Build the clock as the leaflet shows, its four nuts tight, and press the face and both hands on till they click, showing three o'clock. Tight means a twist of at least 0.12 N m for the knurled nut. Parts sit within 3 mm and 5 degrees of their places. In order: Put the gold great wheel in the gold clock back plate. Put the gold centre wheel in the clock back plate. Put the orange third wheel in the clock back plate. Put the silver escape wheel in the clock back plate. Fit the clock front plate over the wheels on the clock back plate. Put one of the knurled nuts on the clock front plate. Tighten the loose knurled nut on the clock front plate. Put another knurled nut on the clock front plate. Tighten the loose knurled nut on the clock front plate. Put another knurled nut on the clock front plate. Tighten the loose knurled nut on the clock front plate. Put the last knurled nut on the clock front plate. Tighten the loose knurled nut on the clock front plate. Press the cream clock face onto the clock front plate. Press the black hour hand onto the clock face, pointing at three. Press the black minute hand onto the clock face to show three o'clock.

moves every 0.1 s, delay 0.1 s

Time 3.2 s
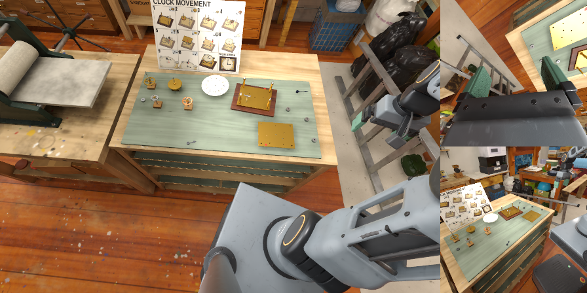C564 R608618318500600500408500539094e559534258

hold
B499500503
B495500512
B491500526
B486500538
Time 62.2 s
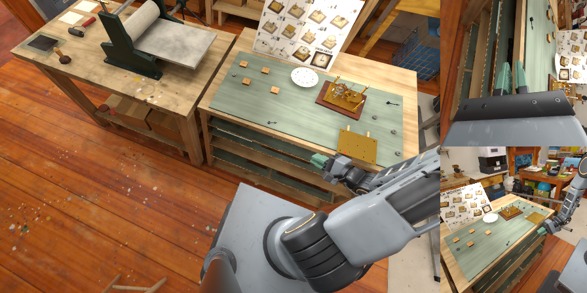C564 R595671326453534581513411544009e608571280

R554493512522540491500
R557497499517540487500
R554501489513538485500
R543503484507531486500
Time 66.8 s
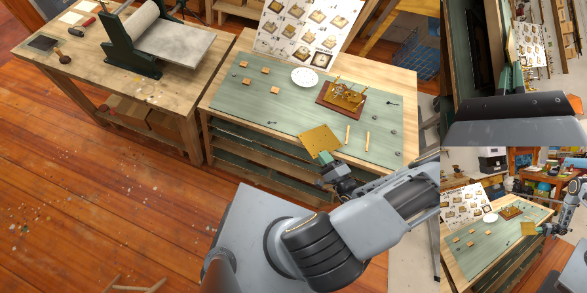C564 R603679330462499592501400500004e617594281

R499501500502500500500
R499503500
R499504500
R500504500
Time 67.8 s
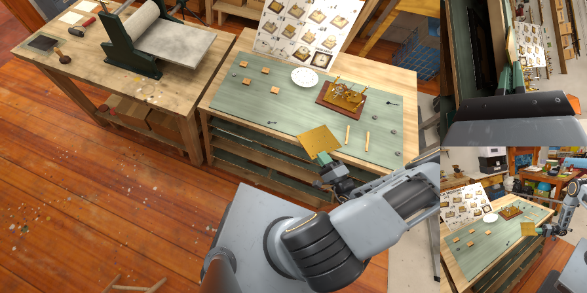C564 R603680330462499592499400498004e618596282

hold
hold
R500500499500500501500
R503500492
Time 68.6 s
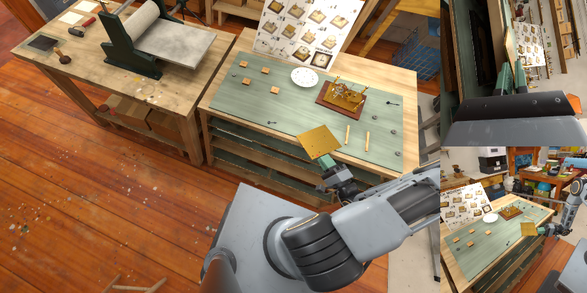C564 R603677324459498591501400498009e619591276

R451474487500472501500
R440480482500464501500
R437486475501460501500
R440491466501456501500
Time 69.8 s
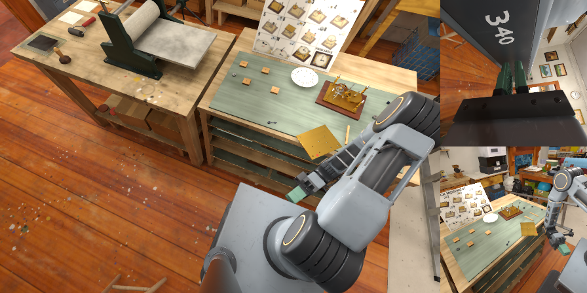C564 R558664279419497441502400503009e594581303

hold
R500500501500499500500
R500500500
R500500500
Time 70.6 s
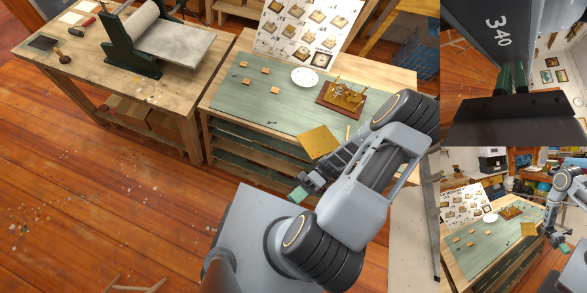C564 R560662280423497437502400503009e592579304

R524486502500476500500
R532486499500465501500
R535490500500459501500
R536495502500457500500
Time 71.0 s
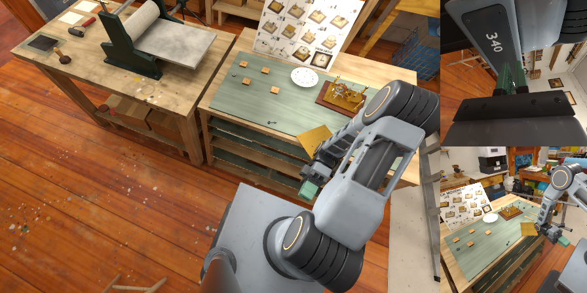C564 R572656280454497411501400503009e582575308

R536500507500456500500
R535504513500456501500
R532508520500456501500
R529510527500456501500
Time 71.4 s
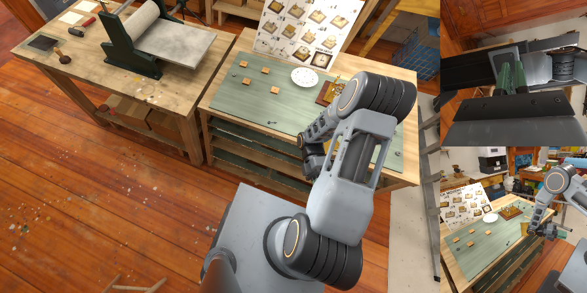C564 R587657285518497402499400503009e569577314

R524511534500456501500
R518513541500456501500
R509515546500456501500
R501515551501456501500
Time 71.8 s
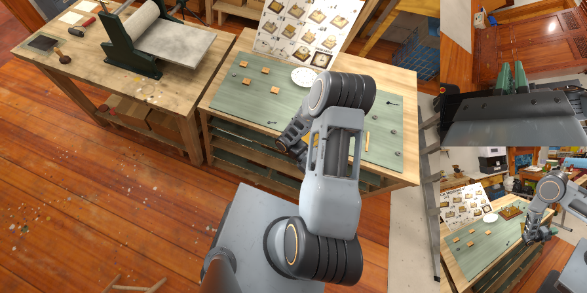C564 R596662301574497433498400502009e555580318

R492515552501458502500
R485515551500460502500
R479515546500464501500
R477513539500469501500
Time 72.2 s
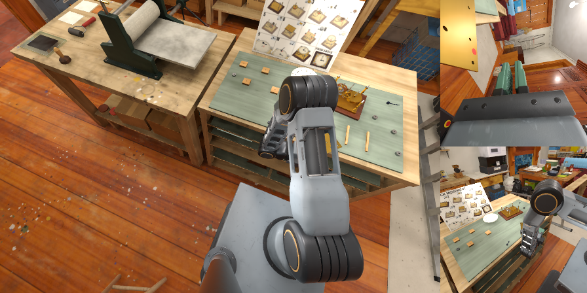C564 R592668323599499488499400500009e541585319

R481509528500477501500
R486506517500486501500
R493503508499493501500
hold
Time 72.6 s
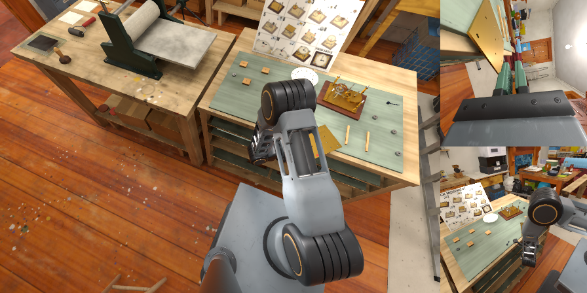C564 R584671334598500517500400500009e536587319

hold
hold
hold
R500509499
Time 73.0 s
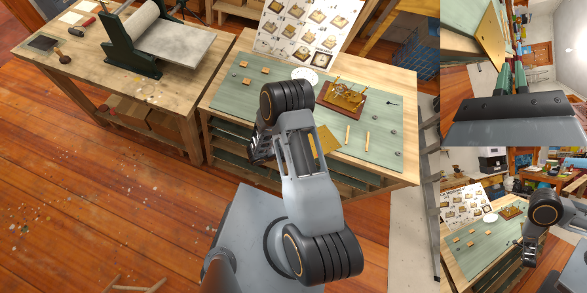C564 R584671334598500518500400500009e536587319

R500517499
R500518500
R501515500501500500500
R503511500
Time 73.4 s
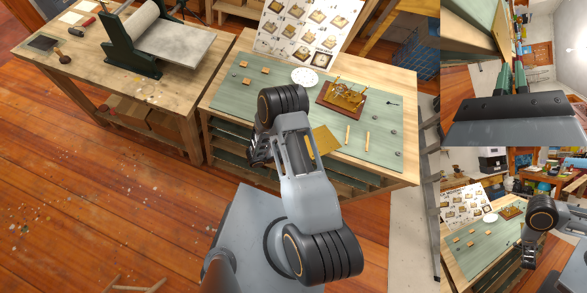C564 R584679334598500518500400500009e535594321

R505507501
R508503501
R510501502
R511500502
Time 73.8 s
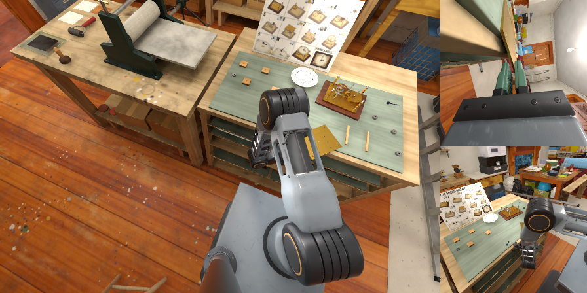C564 R588681334598500518500400499009e538596322

R510500502
R506500501
R502500500
hold
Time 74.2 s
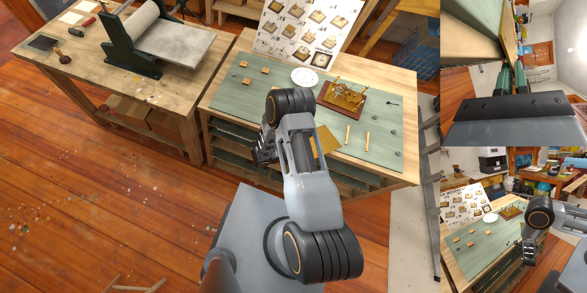C564 R591681335598500518500400499009e541596322

hold
R500500500500500500491
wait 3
R500499500
R500495500
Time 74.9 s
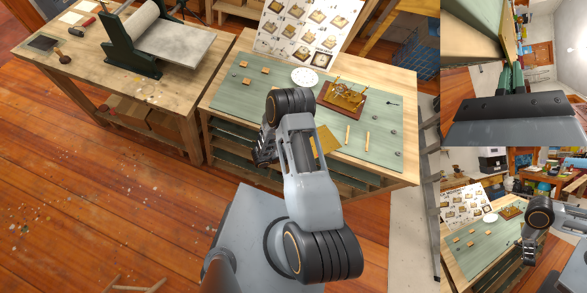C564 R591681335598500518500400500003e541596322

R500491500
R500488500
R500487500
R500487500
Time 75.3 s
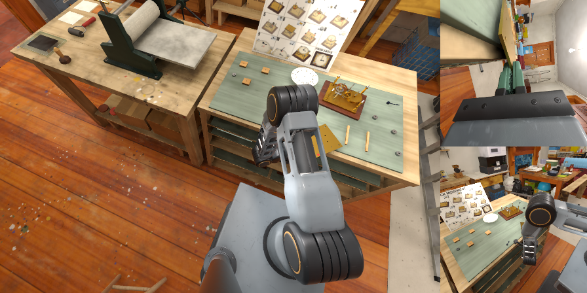C564 R591677335598501518501400500003e541591321

R500488500
hold
R500497500
hold
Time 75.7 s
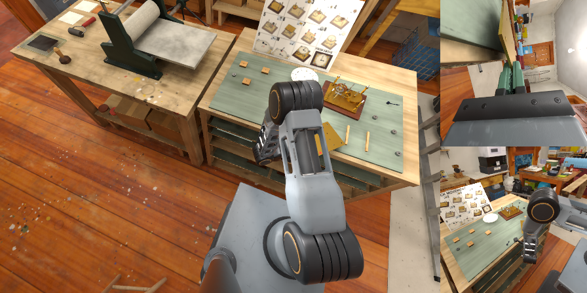C564 R590674335598501518501400500003e541588320

hold
R500489500501500498500
R500479500
R500475499
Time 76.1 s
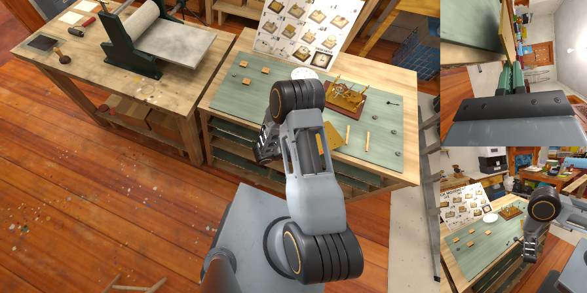C564 R590669335598501518501400500004e542584319

R500475499
R500475500
R500475500
R500477500
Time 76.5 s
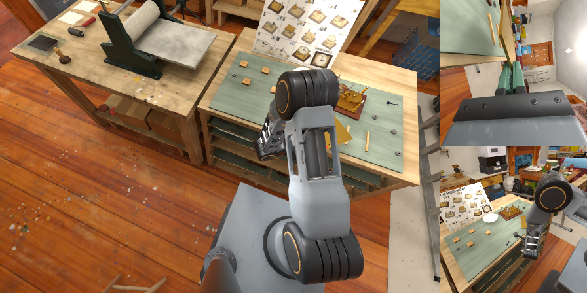C564 R590659335598501518501400500004e542574315

R500480500
R500488500
hold
hold
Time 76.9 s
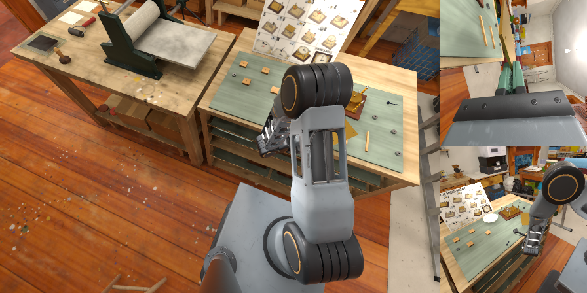C564 R590654335598501518501400500003e542569312

hold
B508500500
B521500500
B535500500
B546500500
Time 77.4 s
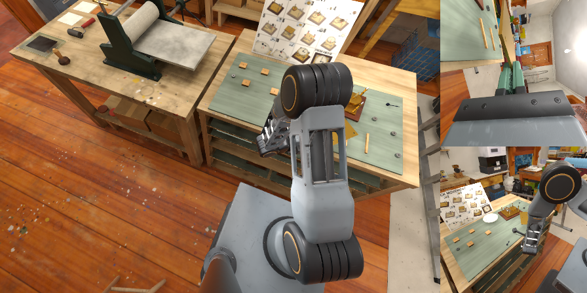C564 R590654335598500518501400500004e543569314

B554500500
B558500500
B556500500
R500498499501500498500 B551500500
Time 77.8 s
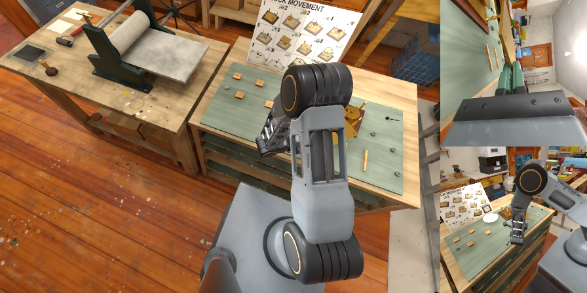C564 R590654335598501518501400500004e543569314

B542500500
B529500500
B514500500
hold
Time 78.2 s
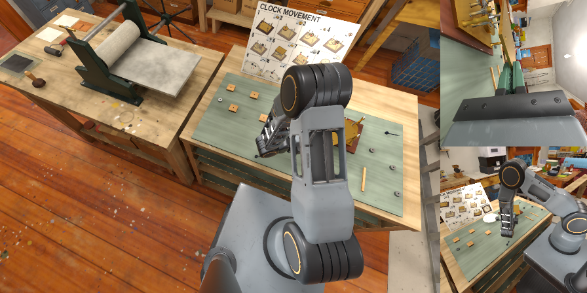C564 R590654334598500518500400500004e542570312

hold
R500499500
hold
hold
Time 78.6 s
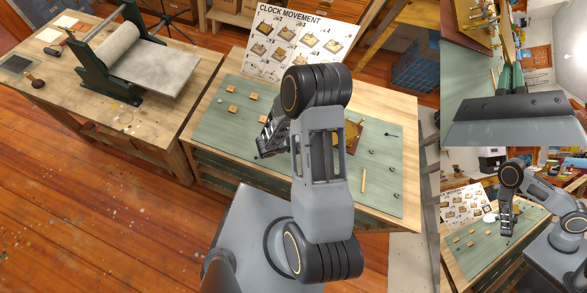C564 R590654335598500518500400500004e542570312

R500494499
R500489499
R500483499
R501477497501501499500
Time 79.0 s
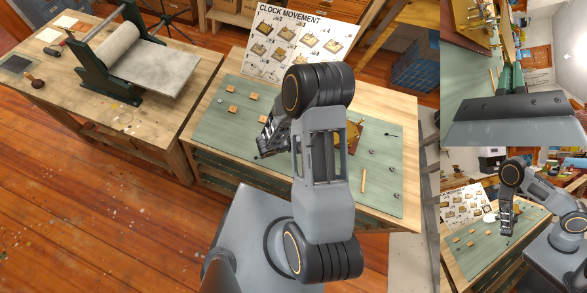C564 R591651334598500518500400500004e543566310

R505464491503505499500
R510454482505510499500
R515455471508517501500
R519463463510524503500
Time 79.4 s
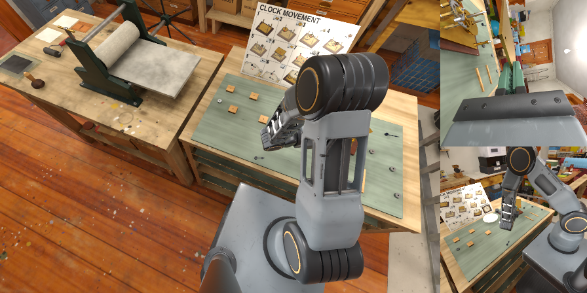C564 R594635329600501507501400495004e546551297

R517476461512529503500
R513489463513530503500
R508498468513530503500
R504504470512531503500
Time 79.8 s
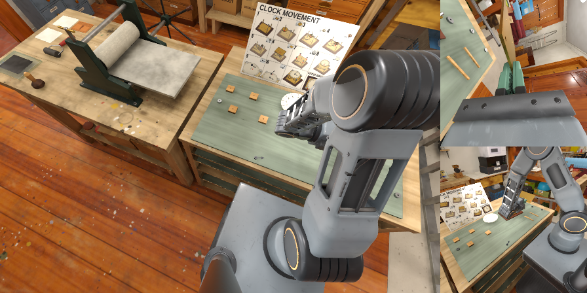C564 R600626312593511464503403476004e552546289

R500508474512531502500
R496510479511530502500
R493511483511531502500
R490513487510531501500
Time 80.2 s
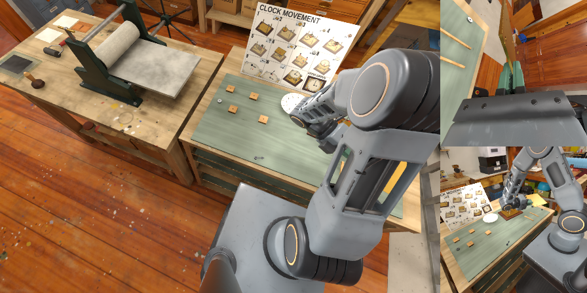C564 R599630301565527429493409459004e558547290

R488514492509531501500
R487514497508532501500
R487515502508532501500
R487515506507532502500
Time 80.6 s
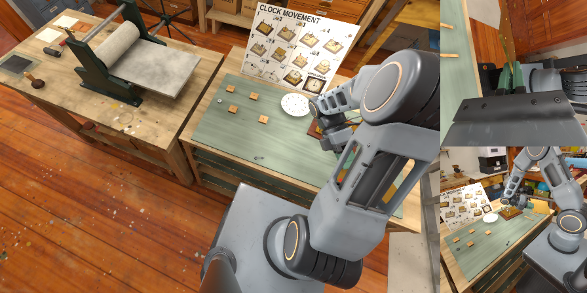C564 R594636298523541412474415454003e566550293

R487514511506532502500
R488513516505532502500
R490512520505532503500
R493511524504532504500
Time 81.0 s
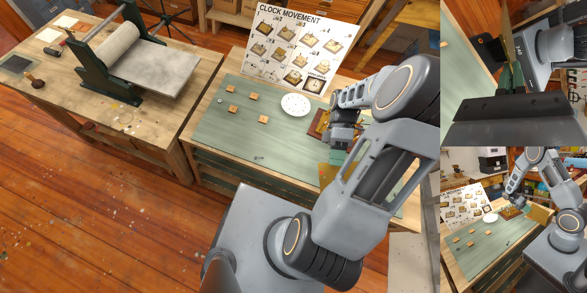C564 R588643304477551417457418462003e575555295

R497510528503532505500
R500509531503532505500
R505508533503533506500
R510506535503533507500
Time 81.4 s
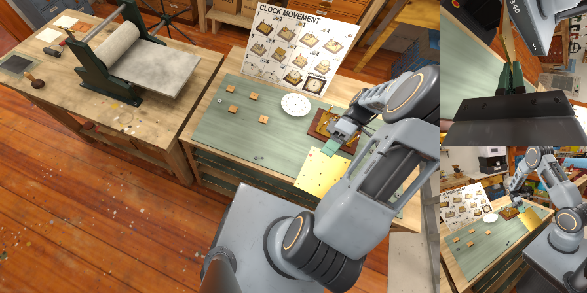C564 R587647317437553443448417480003e585562295

R516504536503532509500
R521502536503531510500
R527501536503531511500
R532500535504531512500
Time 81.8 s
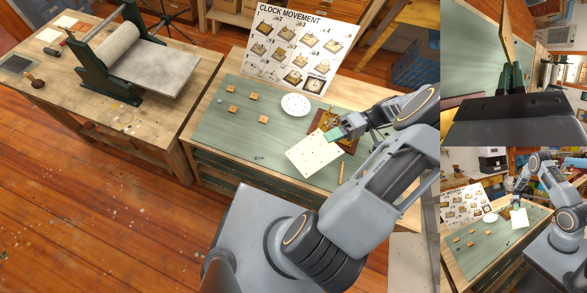C564 R595648333412545484454411499003e596571294

R539498532505531513500
R545496529506531514500
R551496524506530515500
R556497519507529516500
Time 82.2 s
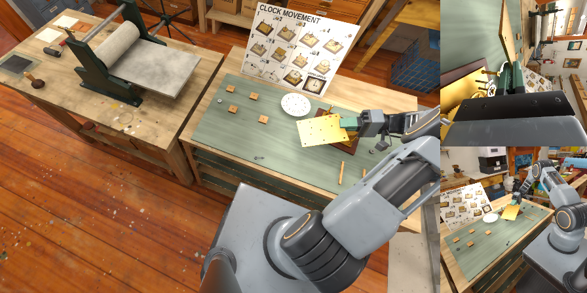C564 R613647347409527531474404508004e608582290

R556500512509526515500
R552505506509523513500
R536511502506515510500
R519514499504508506500
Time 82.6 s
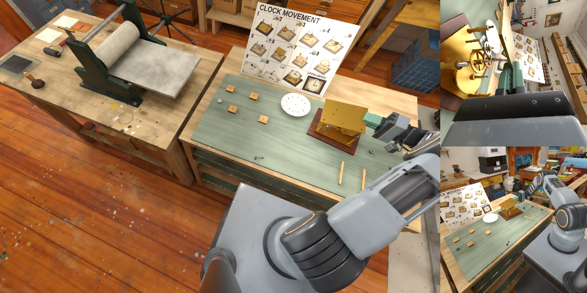C564 R637648351424505564495400502004e616597285

R507510500502504503500
R502503500
hold
R499500499500500503500
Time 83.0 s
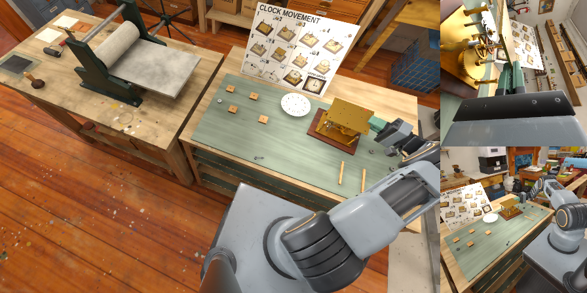C564 R640651351427502568497400500004e617600284

hold
R500499500
R500498500501500502500
hold
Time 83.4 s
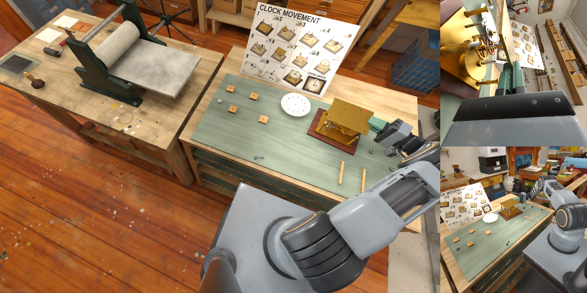C564 R640652351427501568499400500004e617600284

hold
R500501499503500502500
R500504499504500503500
R500507499
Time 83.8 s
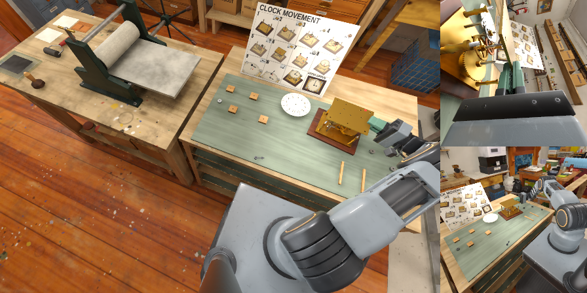C564 R640652351427499568500400498004e617602284

R499508500501500502500
R499509500
R500509500
R500507500
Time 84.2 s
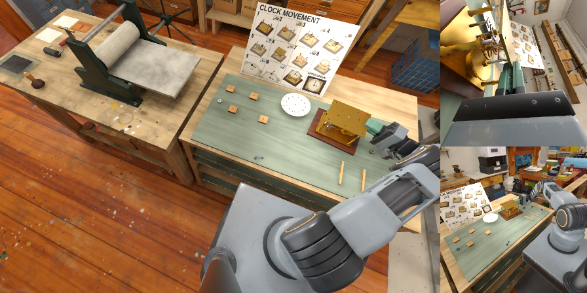C564 R640657351427497568501400497004e618606284

R500506500501500502500
R500505500
R500504500
R500504500
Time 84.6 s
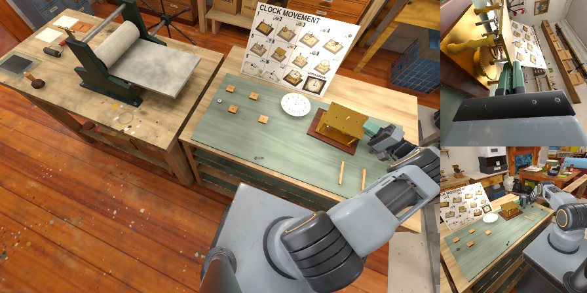C564 R640660351427497568502400497004e618610284

R499504500
R499502500
hold
hold
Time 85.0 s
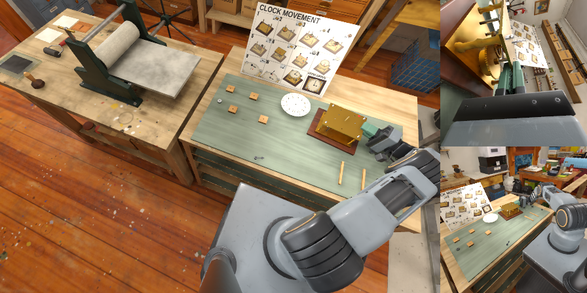C564 R640661351427497568502400497004e618611284

R500500500500500500514
R500500500500500500506
hold
hold
hold
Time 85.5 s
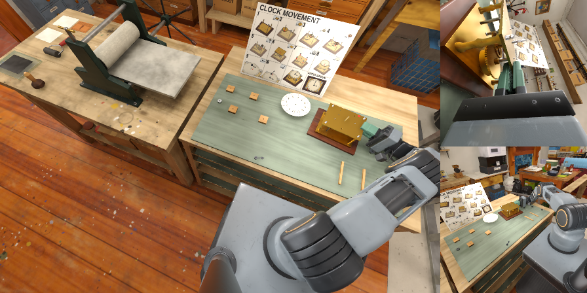C564 R640661351427497568501400497009e618611285

hold
R503500496
R509500491
R514496487500500500525
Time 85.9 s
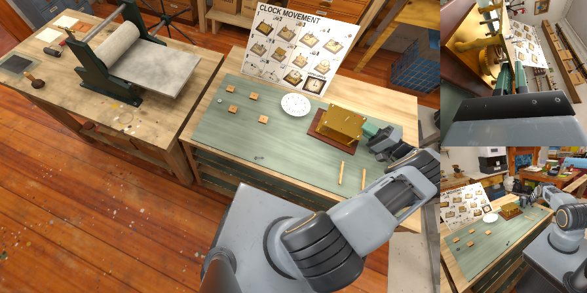C564 R641661350427497568502400497009e618612283

R517490484499500499500
R514488483494497490500
R507494484487493476500
R500506486483488464500
